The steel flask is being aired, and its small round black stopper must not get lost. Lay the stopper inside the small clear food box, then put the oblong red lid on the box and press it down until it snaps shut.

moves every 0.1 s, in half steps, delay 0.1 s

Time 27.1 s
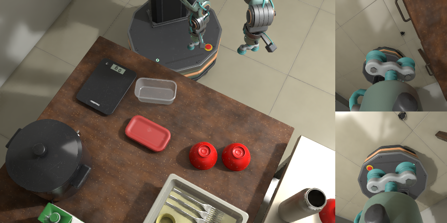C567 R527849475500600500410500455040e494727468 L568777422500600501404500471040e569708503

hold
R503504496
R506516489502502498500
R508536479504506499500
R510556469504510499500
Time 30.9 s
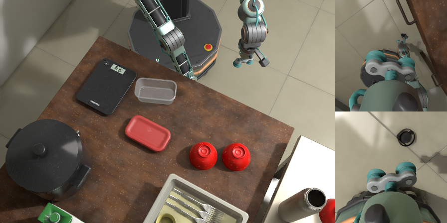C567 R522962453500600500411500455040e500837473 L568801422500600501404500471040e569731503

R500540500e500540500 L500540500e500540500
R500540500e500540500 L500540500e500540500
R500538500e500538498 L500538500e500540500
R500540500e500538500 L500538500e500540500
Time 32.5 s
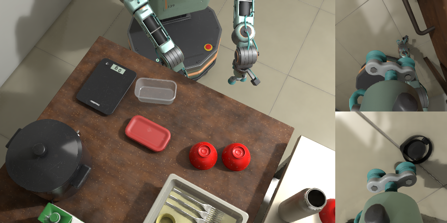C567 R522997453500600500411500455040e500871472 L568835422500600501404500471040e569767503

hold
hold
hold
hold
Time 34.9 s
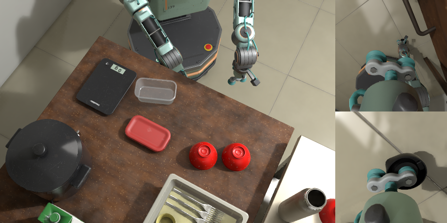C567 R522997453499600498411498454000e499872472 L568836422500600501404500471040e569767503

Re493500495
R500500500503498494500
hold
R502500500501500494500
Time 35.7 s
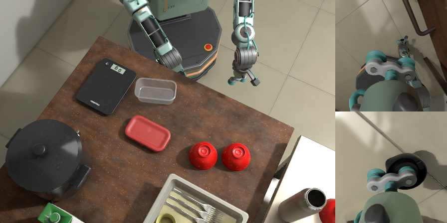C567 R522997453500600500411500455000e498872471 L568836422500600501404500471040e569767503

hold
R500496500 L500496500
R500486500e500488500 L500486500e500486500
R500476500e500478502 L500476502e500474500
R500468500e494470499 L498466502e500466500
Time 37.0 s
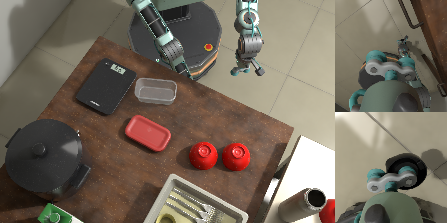C567 R522976453500600500411500455000e499850470 L568815422500600501404500471040e569747503

R500454500e493456495 L500456500e500456500
R500454500e495456495 L500456500e500456502
R500456500e494458497 L500454502e500456502
R500458502e494460497 L500456502e500458500
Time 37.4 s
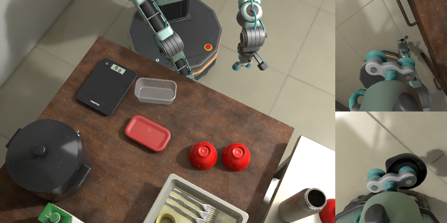C567 R522966452500600500411500455000e499840470 L568805422500600501404500471040e569737503

R500458500e494460497 L500458500e500458500
R500458500e492460497 L500460500e500458500
R500456500e492460497 L500456500e500458500
R500456500e494458497 L498456500e500456500
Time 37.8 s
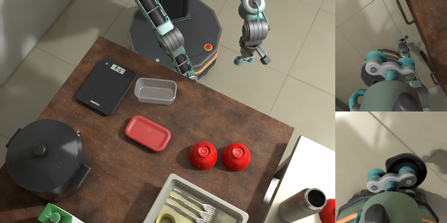C567 R522956453500600500411500455000e499830470 L568795422500600501404500471040e569728503

R500456500e494458497 L500456500e500456500
R500456500e494460497 L500456500e500456500
R500456500e492458497 L500456500e500456500
R502460500e492462499 L500460500e500456500
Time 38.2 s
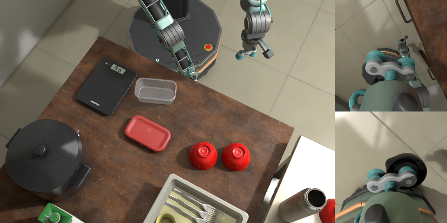C567 R522947453500600500411500455000e499821470 L568785422500600501404500471040e569718503

R500466500e491470503 L500466500e500458498
R500476500e491478503 L500476500e500468498
R500486500e496488497 L500486500
R500494500e497494493 L500494500
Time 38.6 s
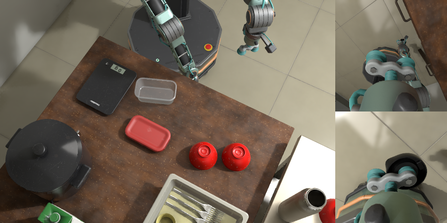C567 R522939453500600500411500455000e498814471 L568778422500600501404500471040e569709503

Re494496491
hold
hold
hold
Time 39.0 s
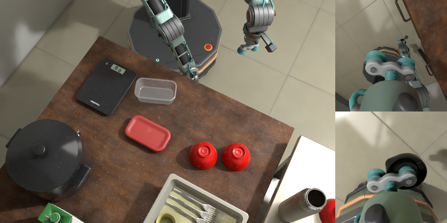C567 R522939453500600500411500455000e498813471 L568777422500600501404500471040e569708503

hold
R500494498
R503482492503504496500
R506468489503508496500
R509452485503512496500
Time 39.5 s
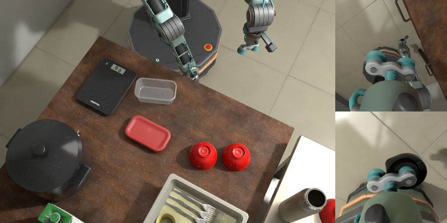C567 R522936452500600500410500457000e499811470 L568777422500600501404500471040e569708503

R513436484503514496500
R515420482503516496500e506424467
R521406485503518496500e506408468
R524392492503518496500e503398470
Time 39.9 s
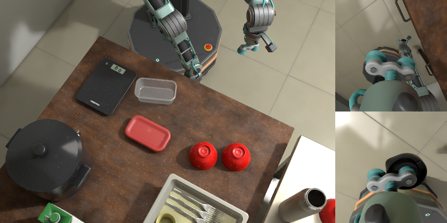C567 R526918448500600499405500469000e501792463 L568777422500600501404500471040e569708503

R522380502503516496500e502386476
R523372510503516496500e499378484
R521366520503514496500e495378493
R515364529503512496500e493372505
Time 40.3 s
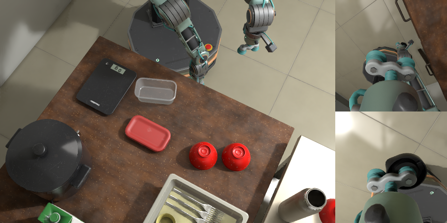C567 R531890450500600499402500481000e502765460 L568777422500600501404500471040e569708503

R509366538503510496500e486376512
R502372547505508497500e480382519
R493382550e477388526
R487394552503504496500e472400530
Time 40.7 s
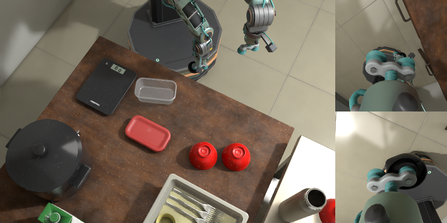C567 R532865458500600500401500487000e501744464 L568777422500600501404500471040e569708503

R483406552e470412529
R479420547e469424527
R478436541e469440523
R480452531e473456517
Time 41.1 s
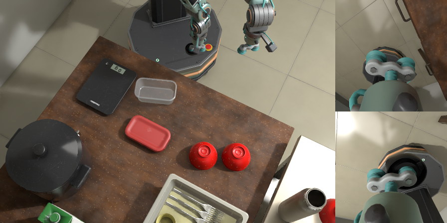C567 R527845469500600500401500488000e496723471 L568777422500600501404500471040e569708503

R486468522e478472510
R492482511e485486503
R497494504e490498498
Re493502495
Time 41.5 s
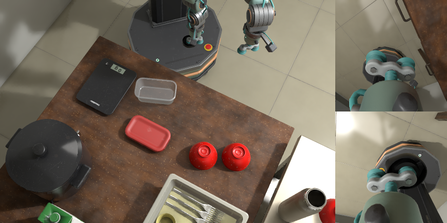C567 R524839473500600501401500488000e492716475 L568777422500600501404500471040e569708503

Re495504493
Re495502495
Re494502497
R500498500499500496500e494504497
R498490498e495492505
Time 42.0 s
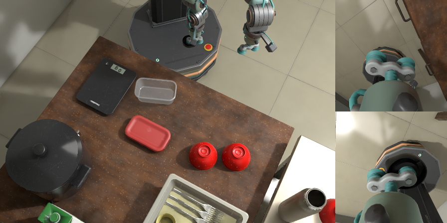C567 R525839473500600501401500488000e492716475 L568777422500600501404500471040e569708503

R495464493501502494500e479474513
R488436486501506494500e454454516
R484414475501506496500e437444521
R480404466501506496500e428442526
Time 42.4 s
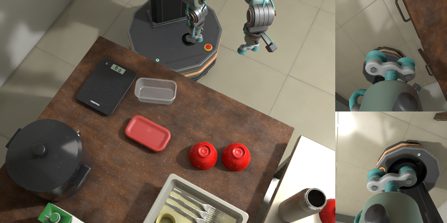C567 R523832471500600500400500491000e488709478 L568777422500600501404500471040e569708503

R473404457501508496500e424448527
R467412445501508496500e425460521
R461424432501508496500e435474511
R455440421500508498500e445486500
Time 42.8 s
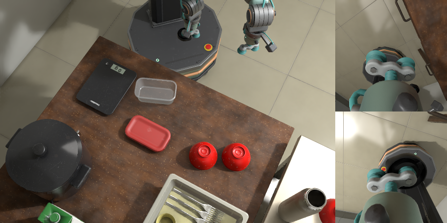C567 R518811462501600500400501496000e473698485 L568777422500600501404500471040e569708503

R451458412498508498500e455498490
R449474408499508496500e463508479
R448490405499508496500e473516471
R446500403499506496500e478524464
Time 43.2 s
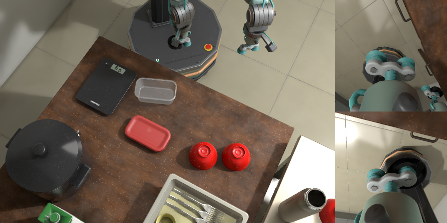C567 R507801443500600501400500502000e464696483 L568777422500600501404500471040e569708503

R446504403497506495500e481528460
R448506405497508495500e483530458
R448506405499508496500e485536457
R449508410499508496500e487538459
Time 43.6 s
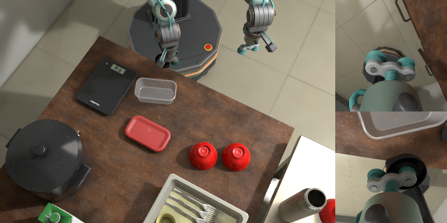C567 R496802422500600501400500508000e461702475 L568777422500600501404500471040e569708503

R457506421496506497500e488534463
R468504441496504497500e489526472
R485502471e491514484
Re493504495
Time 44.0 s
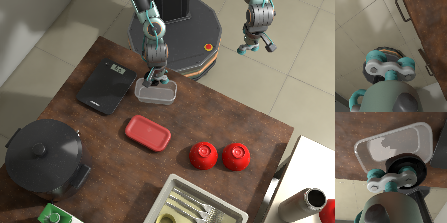C567 R486803404500600500401500513000e460709467 L568777422500600501404500471040e569708503

R500498500e492500499
Re490500498
hold
hold
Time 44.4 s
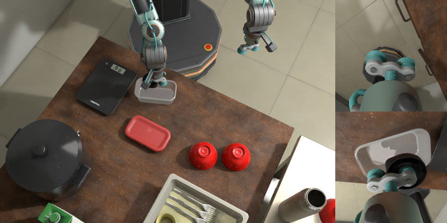C567 R486803403500600500401500513000e460709467 L568777422500600501404500471040e569708503

R500522500
R500548498499498496500e494524479
R501566496e497534471
R501572496497498493500e495536469
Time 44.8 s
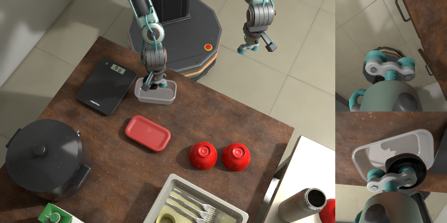C567 R486808403500600500401500512000e460712465 L568777423500600501404500471040e569708503

R500570498e495538469
R500564500e495538471
R500554500499500496500e496532477
R500542500e495528481
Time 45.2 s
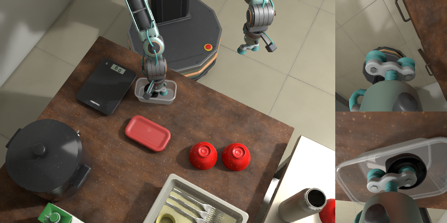C567 R486824403500600499401500511000e462720459 L568777422500600501404500471040e569708503

R500526500e494518487
R500512500500500500530e493510493
hold
hold
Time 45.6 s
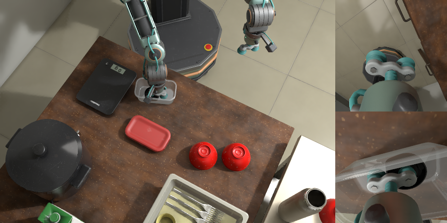C567 R486830403499600500401499512000e462724457 L568777422500600501404500471040e569708503

R502502500
hold
hold
hold
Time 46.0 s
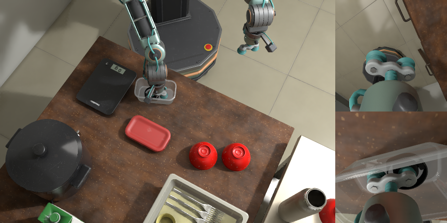C567 R486830403500600500401500512040e462724456 L568777422500600501404500471040e569708503

hold
R500472500
R500442500
R499420496500502500500
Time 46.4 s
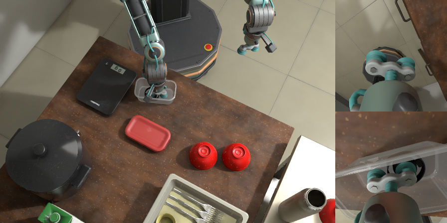C567 R486826402500600499401500512040e461723457 L568777422500600501404500471040e569708503

R495412485500508500500
R487424457498516500500
R482444430498522502500
R477470413498524502500
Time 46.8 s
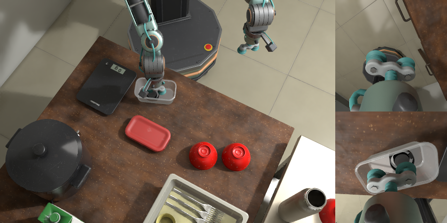C567 R484809396500600498402501520040e460716462 L568777423500600501404500471040e569708503

R474492406498526500500
R473500402498526500500
R472502404498524502500
R478502419498520502500
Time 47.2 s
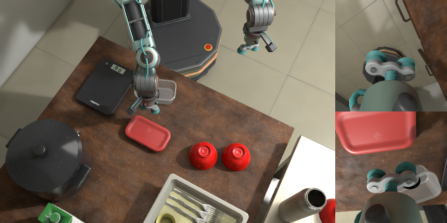C567 R478806375500600498408500539040e463729454 L568777422500600501404500471040e569708503

R485502436496516501500
R492502466496510501500
R498502489
hold
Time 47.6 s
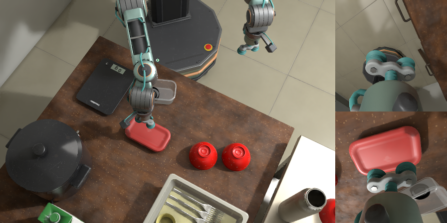C567 R475806364498600496412500548040e466748447 L568777422500600501404500471040e569708503

hold
R500522498500500500460
R498544498
R498558498
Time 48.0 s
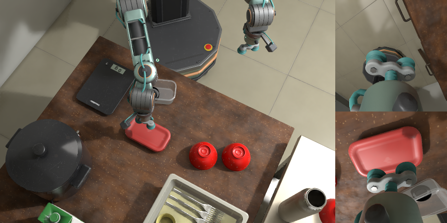C567 R475811364498600496412500548040e466751447 L568777422500600501404500471040e569708503

R498560498502498500500
R498558498
R500550498
R500538498
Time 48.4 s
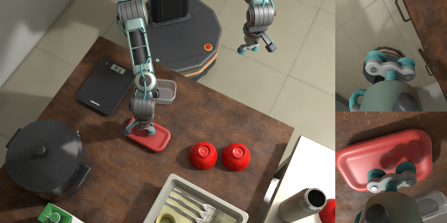C567 R475823363498600497412499547000e466758445 L568777422500600501404500471040e569708503

R500526500
R500514500
hold
R500508500
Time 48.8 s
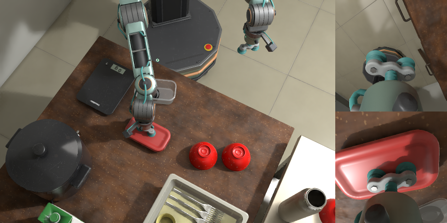C567 R475826363498600497412500547000e466763445 L568777423500600501404500471040e569708503

hold
R500502500
R499482504
R501456508500496500500
R504430523500488500500
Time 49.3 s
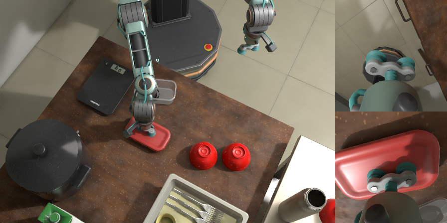C567 R475825363498600497412500547000e466760445 L568777422500600501404500471040e569708503

R507422540502482498500
R510430559502480498500
R512444571502480500500
R512456581504480501500
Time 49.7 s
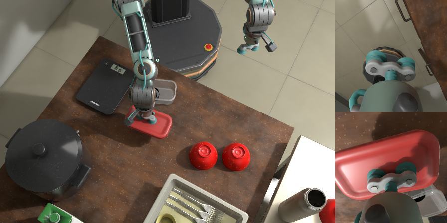C567 R477810371499600497407500536000e464737450 L568777422500600501404500471040e569708503

R515468588504478501500
R514480590504478499500
R513488588504480499500
R511494575504484501500
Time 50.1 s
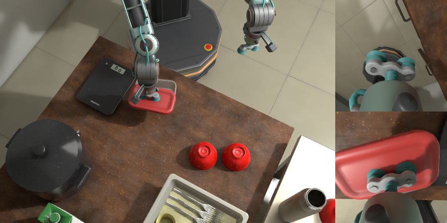C567 R480803391500600498402500521000e459716461 L568777422500600501404500471040e569708503

R510496559504488501500
R506498534
R502500511502498500500
R500502500
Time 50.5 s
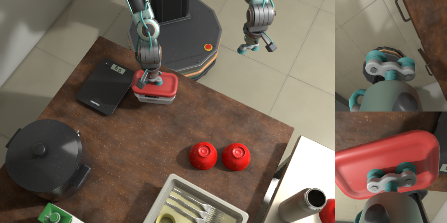C567 R482802404499600500401499511000e457708468 L568777423500600501404500471040e569708503

hold
R500504500
R502520500504500503500
R502538500507498507500
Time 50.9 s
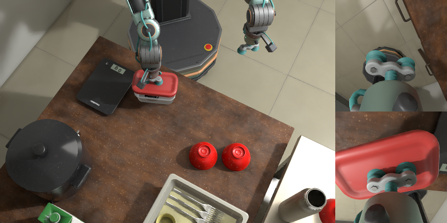C567 R482802404499600500401499511000e458709468 L568777422500600501404500471040e569708503

R502540500507498507500
R502532502506500503500
R495518503503500496500
R493508503501500492500
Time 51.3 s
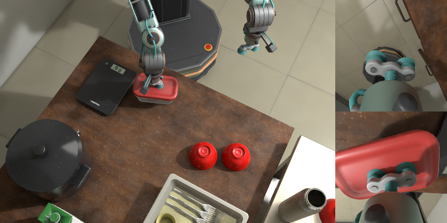C567 R482810404495600505401495510000e461713464 L568777422500600501404500471040e569708503

R494508501506502487500
R496512499509502485500
R502510502504500491500
R505504505
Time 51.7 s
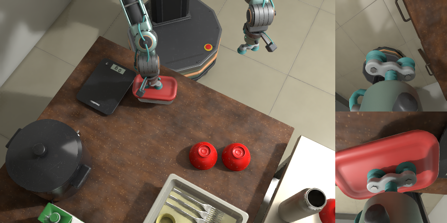C567 R481812404504600509401503511000e455715462 L568777422500600501404500471040e569708503

R505500505495500503500
R505502505493500505500
R503506505491500505500
R503508505491500505500
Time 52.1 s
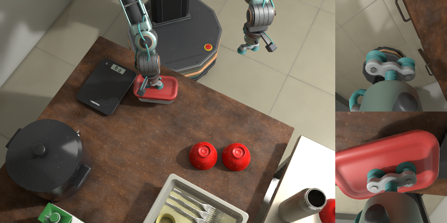C567 R482813405503600506401502511000e456714463 L568777422500600501404500471040e569708503

R502508502491500505500
R502506502493500505500
hold
R500502500
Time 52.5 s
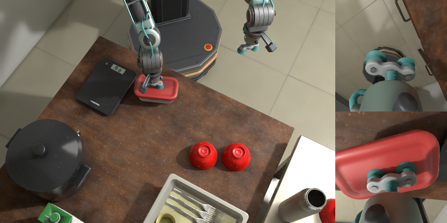C567 R482815406500600500401500511000e458713463 L568777422500600501404500471040e569708503

hold
hold
R500506500
R500514500
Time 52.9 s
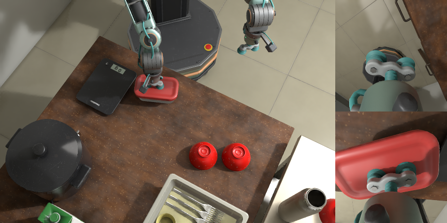C567 R482815406499600500401499511000e458713463 L568777422500600501404500471040e569708503

R500518500
R500524500
hold
R500522500
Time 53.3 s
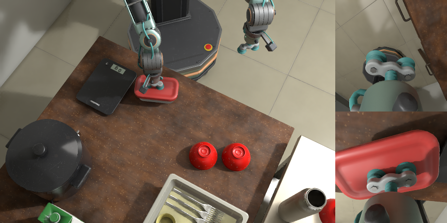C567 R482816406500600499401500511000e458714463 L568777423500600501404500471040e569708503

hold
hold
R500504500
R500490500
R500486500
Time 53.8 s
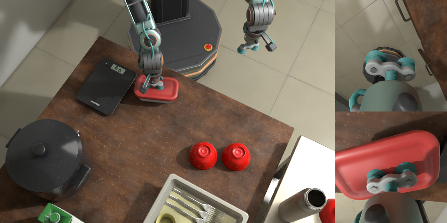C567 R482817406500600500401500511000e458714463 L568777423500600501404500471040e569708503

hold
hold
hold
R500506498
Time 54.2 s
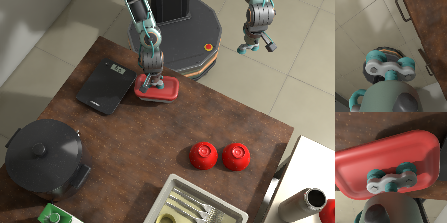C567 R483815406499600500401499511000e458713464 L568777423500600501404500471040e569708503

R500510500
R500508500
R500504500500500500530
R500502500
